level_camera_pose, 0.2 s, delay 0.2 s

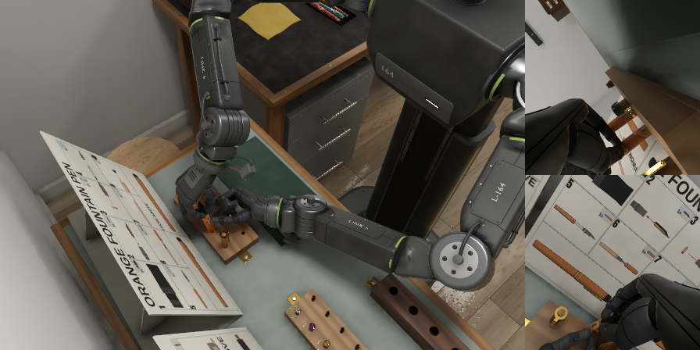R -115 809 489, 12 99 2, -83 12 -55, 5, tips 13 31 104, 19 47 105, 4 50 105, -9 36 47, -18 35 43. L -98 849 495, -90 14 -40, 41 0 -91, 0, tips 13 -35 103, 14 -46 105, 6 -36 57, -9 -35 50, -18 -34 46. Base. Camera 917, 0 81 58, 100 0 0
R471702372512599502417512445005t500500500i500500500m500500500r500500500l500500500 L475712374410514460541500409000t500500500i500500500m500500500r500500500l500500500 B500500500

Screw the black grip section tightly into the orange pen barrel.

R471702372512599502404513475000t504516493i499494498m500491495l501499500 L475712373410514459541500409000t501497499i501506498
